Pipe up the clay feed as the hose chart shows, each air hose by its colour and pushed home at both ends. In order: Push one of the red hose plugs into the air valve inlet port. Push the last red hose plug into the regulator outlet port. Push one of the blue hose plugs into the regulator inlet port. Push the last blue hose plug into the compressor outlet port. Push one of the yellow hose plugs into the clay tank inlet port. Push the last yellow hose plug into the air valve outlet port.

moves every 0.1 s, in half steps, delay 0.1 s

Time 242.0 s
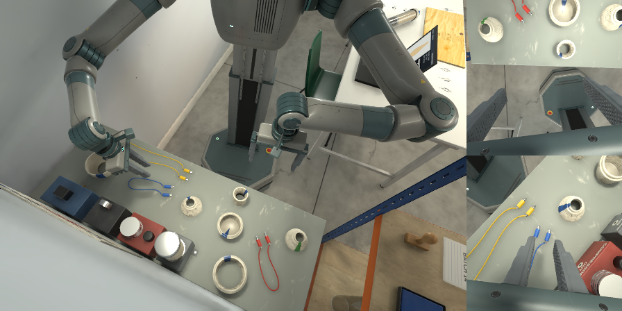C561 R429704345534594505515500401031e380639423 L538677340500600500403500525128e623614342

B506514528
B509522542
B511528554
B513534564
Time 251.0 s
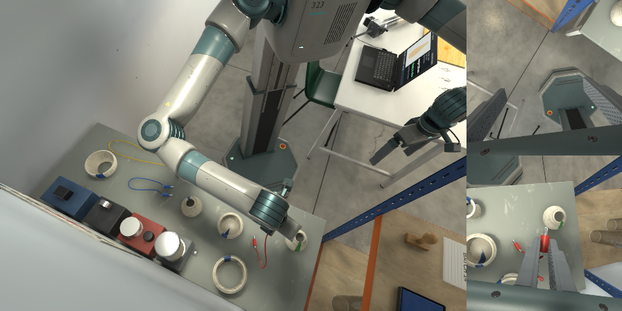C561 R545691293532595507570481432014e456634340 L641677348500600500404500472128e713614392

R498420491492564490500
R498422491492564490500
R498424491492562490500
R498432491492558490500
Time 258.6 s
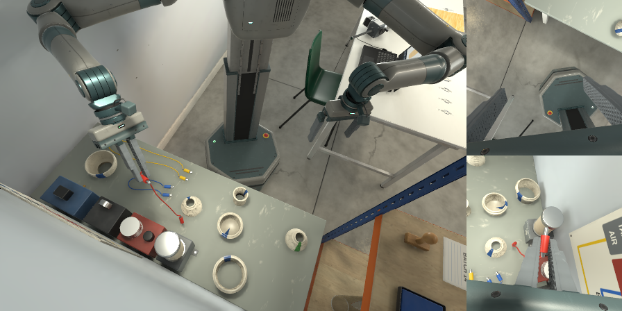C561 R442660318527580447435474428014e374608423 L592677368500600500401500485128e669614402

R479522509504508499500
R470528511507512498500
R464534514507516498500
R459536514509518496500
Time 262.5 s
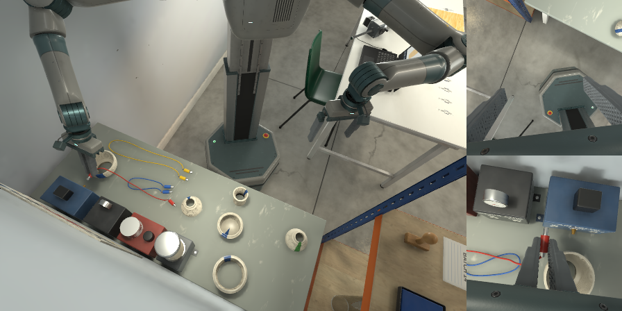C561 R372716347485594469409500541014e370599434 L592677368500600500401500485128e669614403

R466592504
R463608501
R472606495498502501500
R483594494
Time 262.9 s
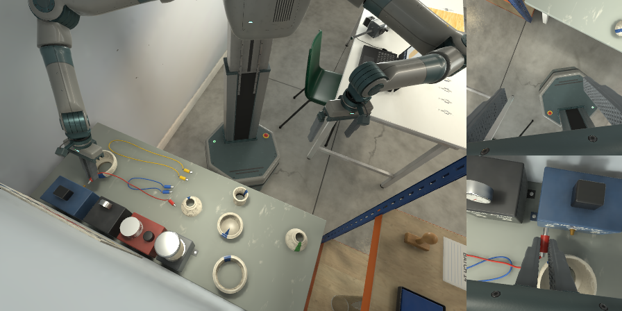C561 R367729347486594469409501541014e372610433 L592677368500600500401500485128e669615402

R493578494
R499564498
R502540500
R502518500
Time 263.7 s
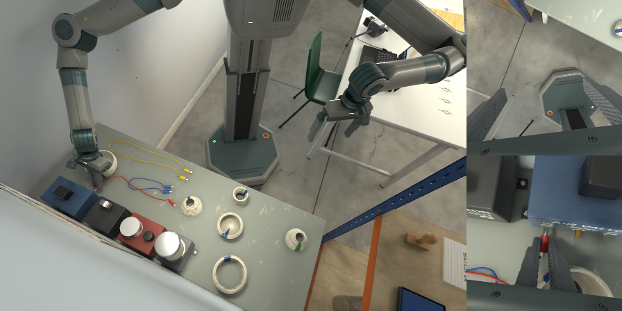C561 R364747346485594468409500542014e376627431 L592677368500600500401500485128e669614403

R498500493
R494500490e506508485
R495498488
R492496483
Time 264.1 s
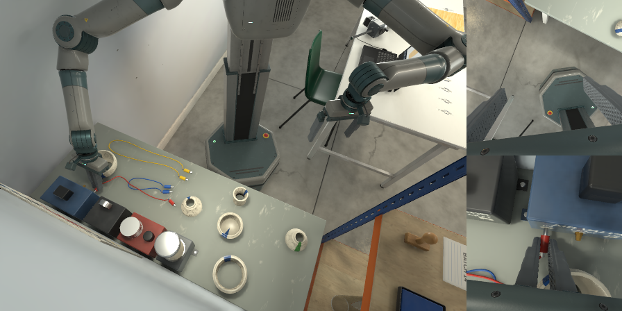C561 R364748345486594468409500541014e377628431 L592677368500600500401500485128e669615403

R491498477
R488496472498500501500
R488496472
R486496472
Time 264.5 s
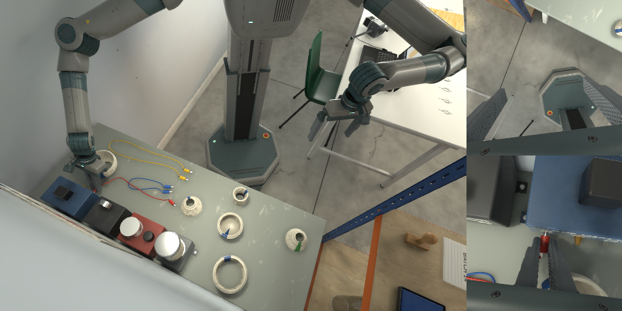C561 R363748343486594470409500541014e378629429 L592677368500600500401500485128e669615402

hold
R488494474
hold
hold
R488494474
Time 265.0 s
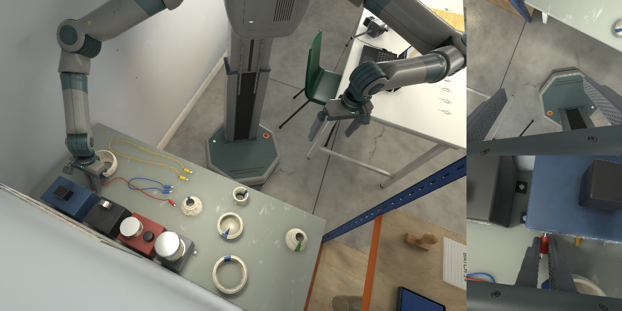C561 R363748343486595471409499541014e379630428 L592677368500600500401500485128e669615402

R486494472
hold
hold
hold
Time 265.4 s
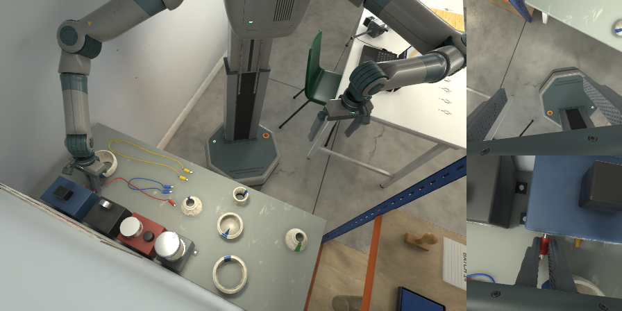C561 R362748343487595472409499541014e379631427 L592677368500600500401500485128e669615402

R495492486
R500492500
R507492512
R511492521
R513492524
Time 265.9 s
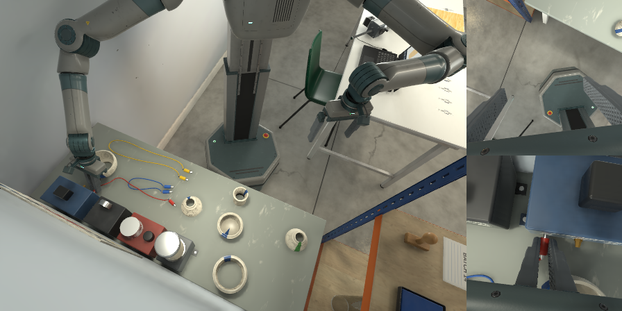C561 R362748343486594469409499541014e378629428 L592678368500600500401500485128e669615402

hold
hold
hold
hold
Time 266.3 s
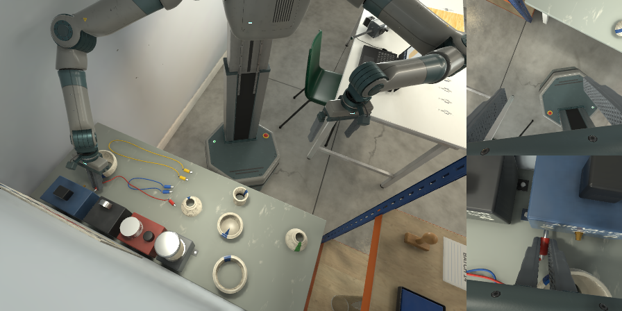C561 R364747345485593467409500541014e376627431 L592677368500600500401500485128e669615403

hold
R502498500
hold
R500496500
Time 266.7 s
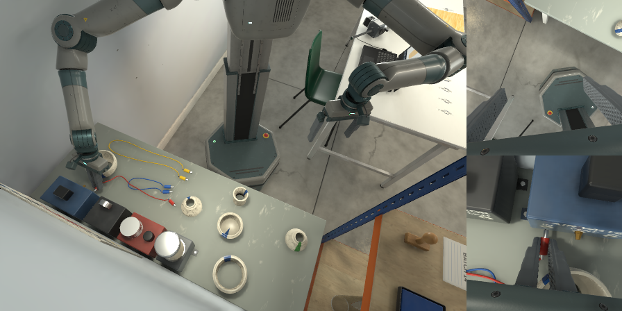C561 R364748345485594468409500541014e377627431 L591677368500600500401500485128e669615402

R497498495
R494500490
R495500486
R493498486
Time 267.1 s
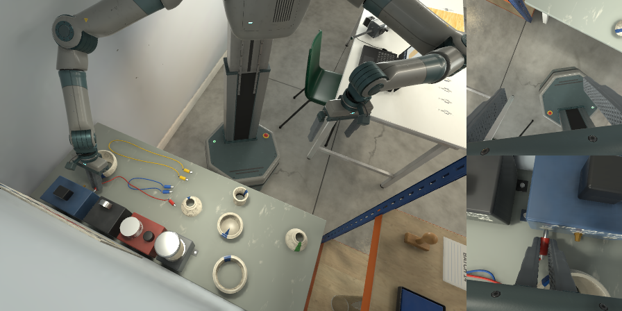C561 R363748345486594468409500541014e377628430 L592677368500600500401500485128e669615403

R492494482
R489494477
R486494472
R487494476
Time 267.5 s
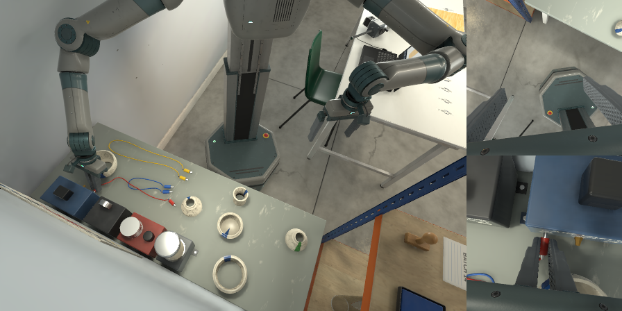C561 R362748343486594469409500541014e378630429 L592677368500600500401500485128e669615402

hold
hold
hold
R487494476
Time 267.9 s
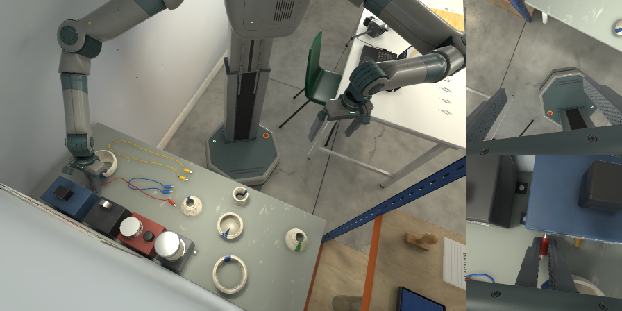C561 R362748343487595471409500541014e379631428 L592677368500600500401500485128e669615402

R486494474
hold
hold
hold
R490494483
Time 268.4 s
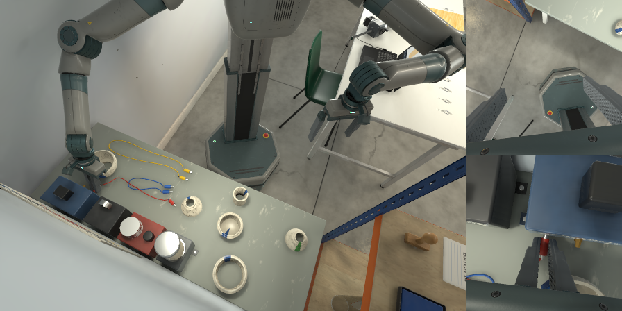C561 R362748343487595471409500541014e379631427 L592677368500600500401500485128e669615402

R496494491
R500494500
R504494507
R509494515
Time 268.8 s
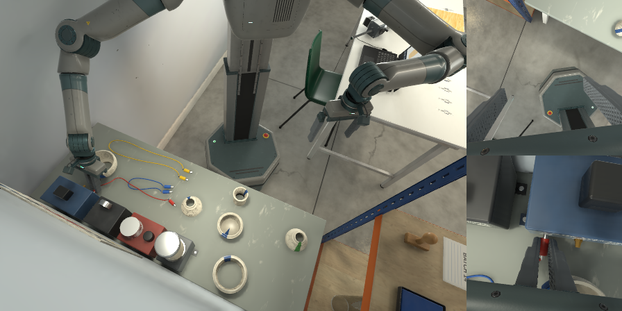C561 R362748343486594469409499541014e378630428 L592678368500600500401500485128e669615402

R511494521
R513494522
R511494521
hold
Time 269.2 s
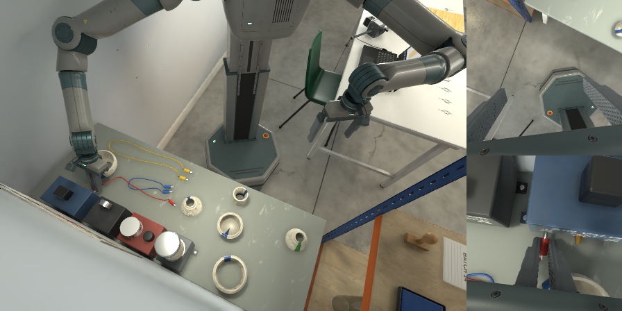C561 R363748344485593467409500541014e377628430 L592677368500600500401500485128e669615403

R503496505
hold
hold
R499498498500502500500
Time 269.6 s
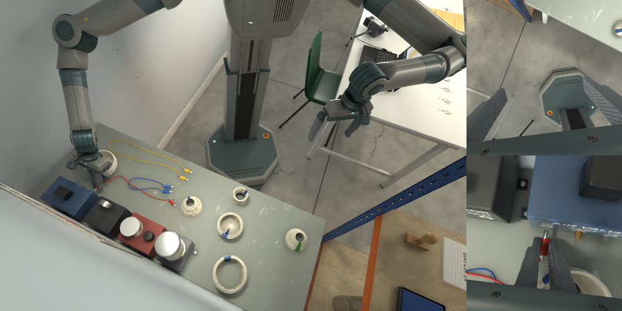C561 R364748346485594468409500541014e377627431 L592677368500600500401500485128e669615403

R497498495
R496496491
R495496488
R492496483
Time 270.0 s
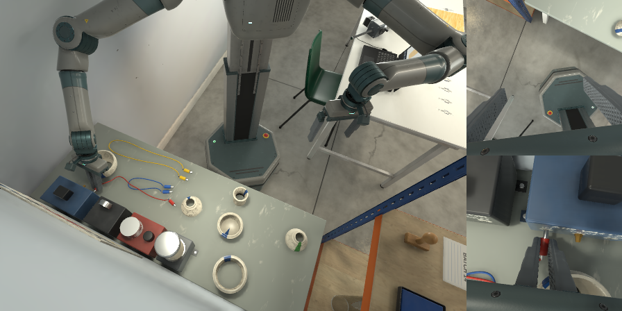C561 R363748344485594468409500542014e377628430 L592677368500600500401500485128e669615403

R490498481
R487494476
R486494474
R487494476
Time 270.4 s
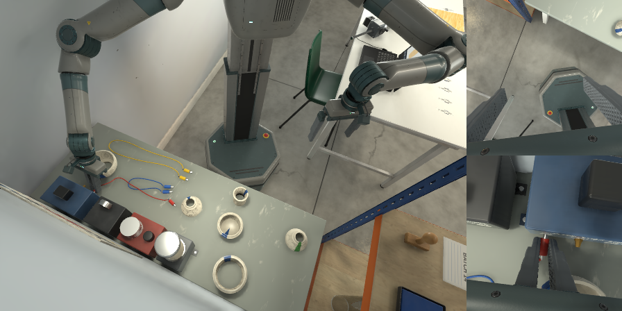C561 R362748343486594470409500542014e379630428 L592677368500600500401500485128e669615402

hold
hold
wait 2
R485494476
hold
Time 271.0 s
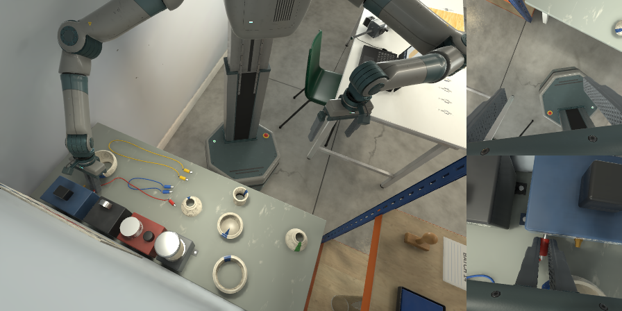C561 R362748343486595471409500542014e379631427 L592677368500600500401500485128e669615402

hold
hold
R491494485
R497494497
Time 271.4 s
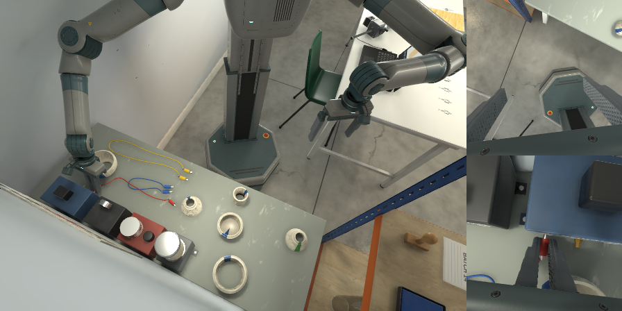C561 R362748343487595471409500542014e379631427 L592677368500600500401500485128e669615402

R498494500
hold
hold
hold
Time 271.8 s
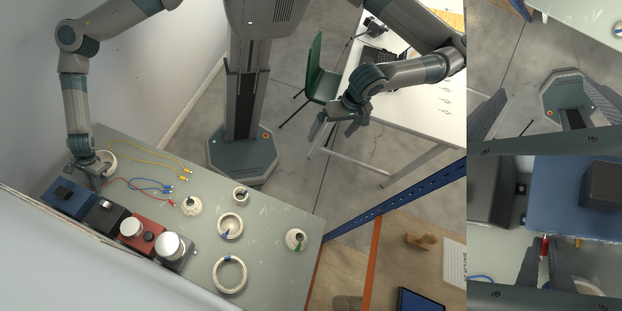C561 R362748343486594469409500542014e378630428 L592677368500600500401500485128e669615402

R499494496498500501500
hold
hold
hold
R501494504
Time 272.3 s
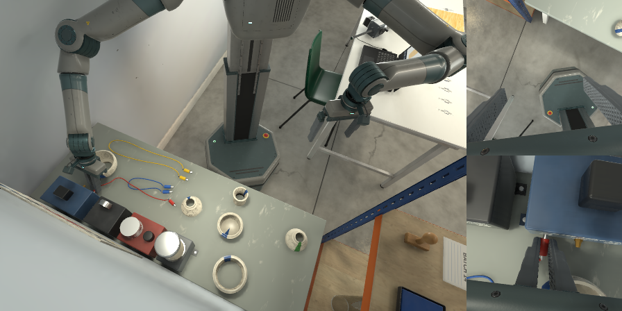C561 R362748343486594470409500542014e378630428 L592677368500600500401500485128e669615402

R505494512
R507494520
R510494525
R512494526
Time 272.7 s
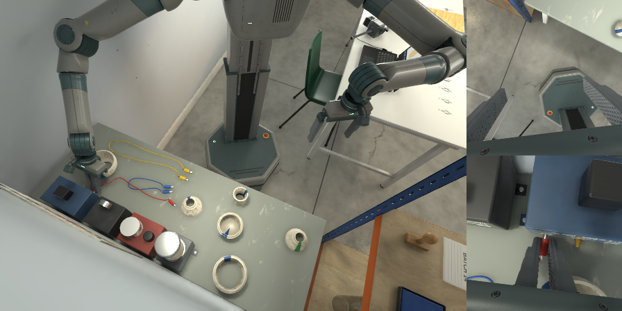C561 R362748343485593468409500542014e378629429 L591678367500600500401500485128e669615403

hold
hold
hold
hold
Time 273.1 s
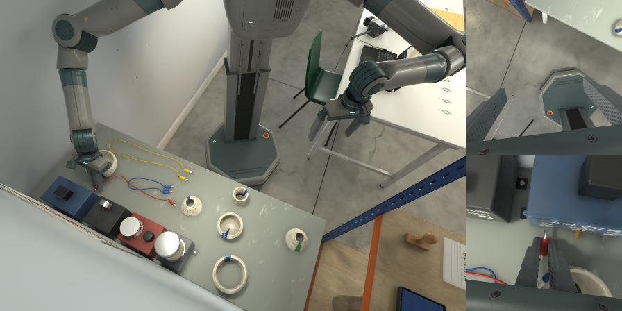C561 R364747346485594468409500542014e377627431 L592677368500600500401500485128e669615403

hold
hold
hold
R501496502
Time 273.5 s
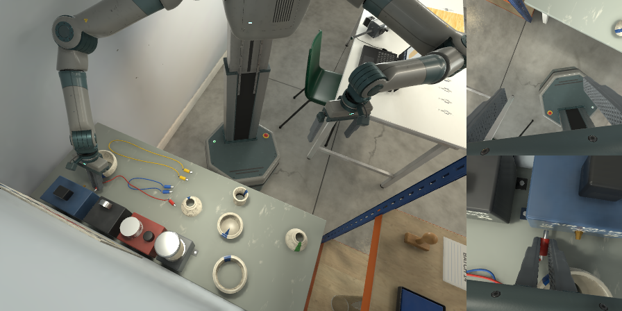C561 R364748346485594469409500542014e377628431 L592677368500600500401500485128e669615402

hold
hold
hold
hold
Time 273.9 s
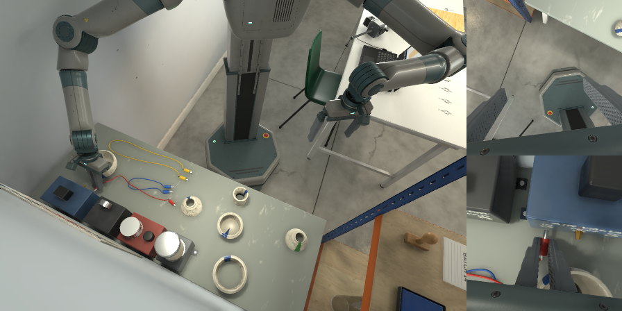C561 R364748346485594469409500542014e377628430 L592677368500600500401500485128e669615402

hold
R500492500
R499492496
R496492491498500500500
R497496489
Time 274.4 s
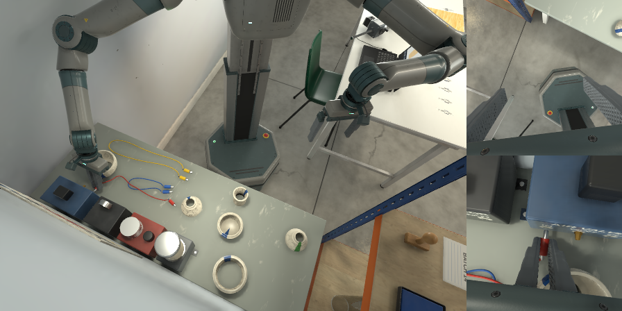C561 R363748345485594469409500542014e377628430 L592677368500600500401500485128e669615402

R493496486
R492496482
R488494474498500501500
R487492470
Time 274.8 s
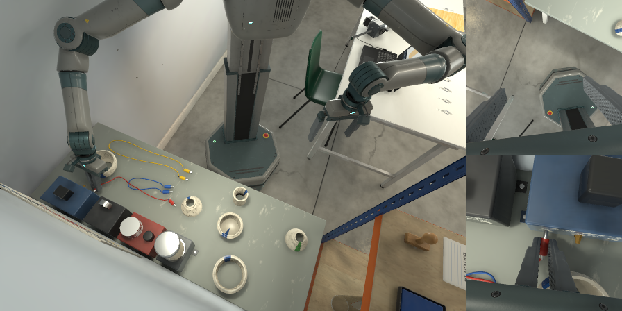C561 R363748344487594470409500542014e378629429 L592677368500600500401500485128e669615402

R489490477
hold
hold
hold
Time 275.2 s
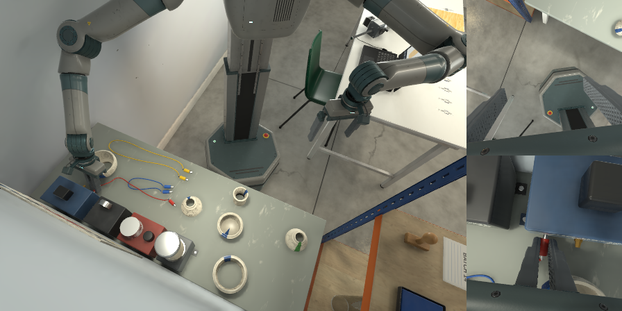C561 R362748343487595471409500542014e379631428 L592677368500600500401500485128e669615402

R489490479
R487492478
hold
hold
R487492476
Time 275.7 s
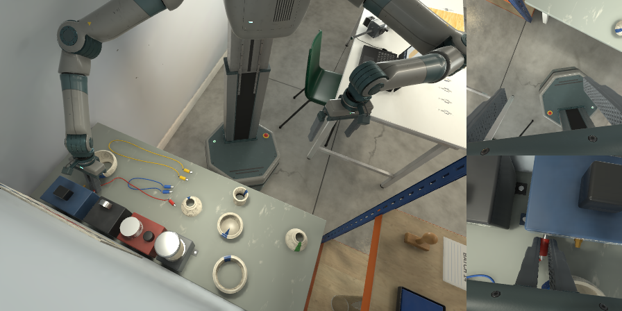C561 R362748343487595471409500541014e379631428 L592677368500600500401500485128e669615402

hold
hold
R493492488
R498492500
R500492500
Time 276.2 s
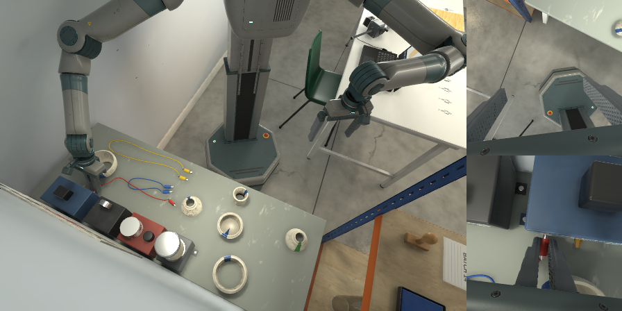C561 R362748343486595471409500542014e379631428 L592677368500600500401500485128e669615402

R500490500
hold
hold
hold
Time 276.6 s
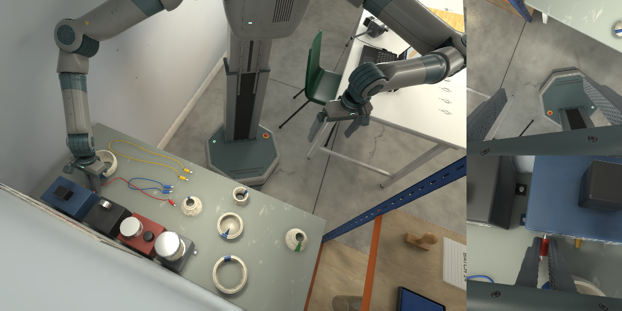C561 R362748343486594469409500542014e378629429 L592677368500600500401500485128e669615402

R498492491495500503500
R495494486
R492496482493500502500
R490498481
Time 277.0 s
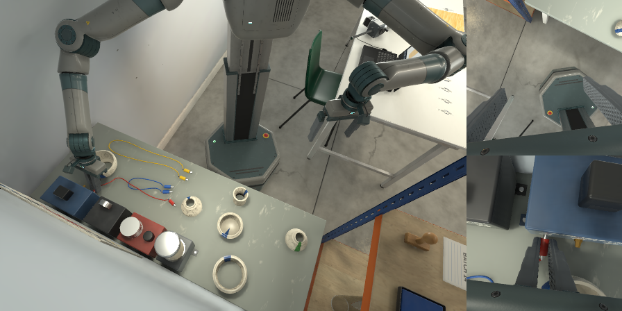C561 R362748343486594469409500542014e378630429 L592677368500600500401500485128e669615403

R490498481493500504500
R490498481493500504500
R489500479
hold
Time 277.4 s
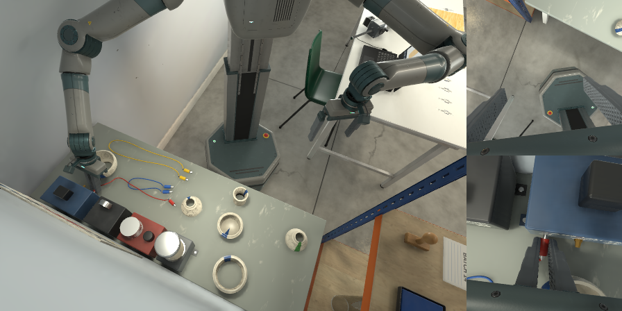C561 R362748343485594469409499542014e379631429 L592677368500600500401500485128e669615402

hold
hold
hold
R492498483498500500500
R496496491502500499500
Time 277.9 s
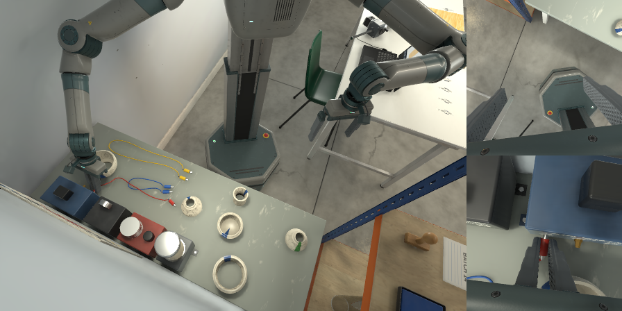C561 R362748342485594469409499541014e379631428 L592677368500600500401500485128e669615402

R499494498507500496500
R501494502507500496500
R503494503
R501494502500500498500
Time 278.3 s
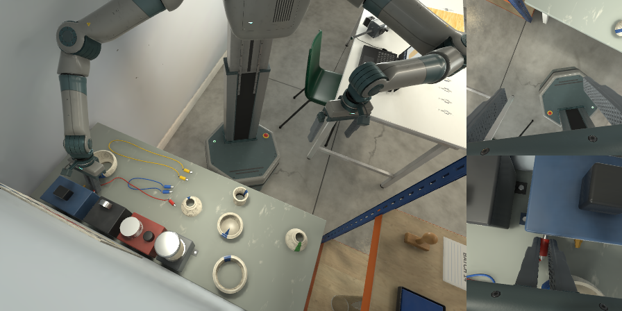C561 R362748342488596474409500541014e379631427 L592678368500600500401500485128e669615402

R501494496
R497494489
R494494482
R491494479
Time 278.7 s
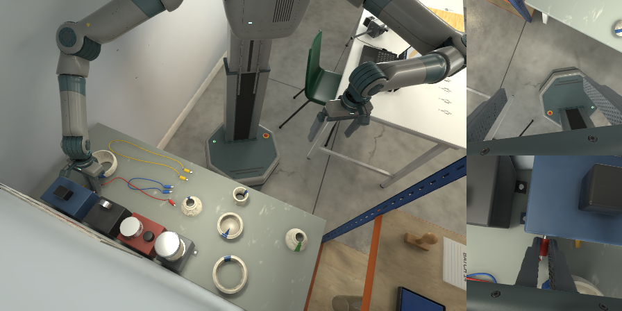C561 R362748342489596475409500542014e379631426 L592677368500600500401500485128e669615402

R491496479
R492496482495500503500
hold
hold
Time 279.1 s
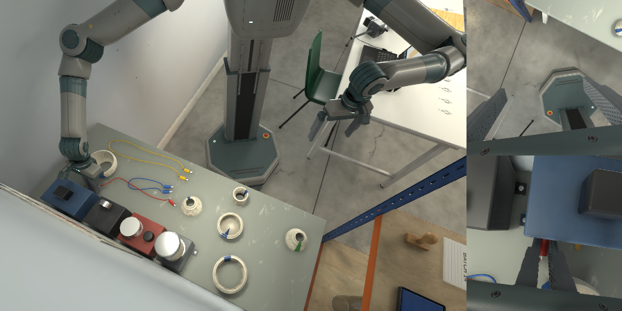C561 R362748341489597477409500541014e381633425 L592677368500600500401500485128e669615402

hold
R499496498
R502496507
hold
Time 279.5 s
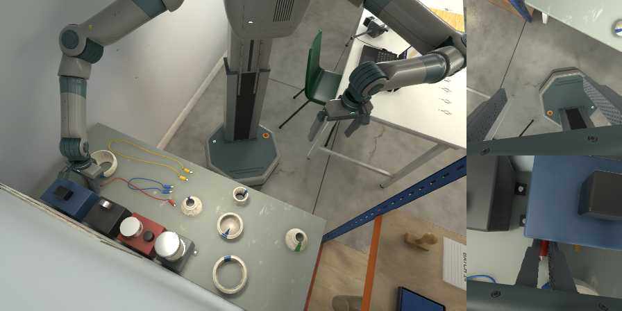C561 R362748341489596476409500541014e381633425 L592677368500600500401500485128e669615402

R504494507
hold
hold
hold
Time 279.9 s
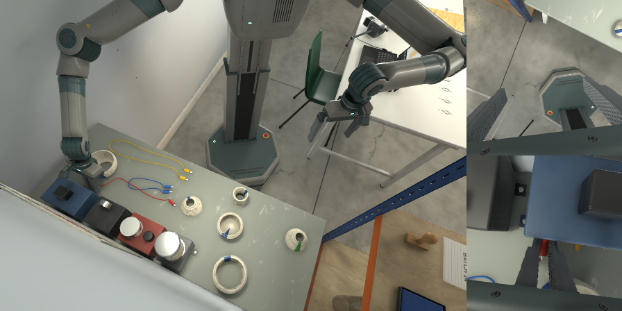C561 R362748341488596475409500541014e379631426 L592677368500600500401500485128e669615403

R503494505500500500511
hold
hold
R501498502
hold
